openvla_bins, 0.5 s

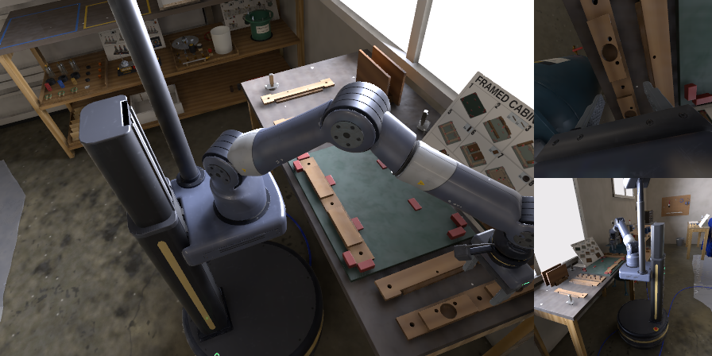R 461 223 753, 10 67 74, -31 -68 66, 72. Base. Camera 846, -10 -67 -74

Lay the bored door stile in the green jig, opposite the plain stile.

148 155 160 128 129 129 168 128 128 128
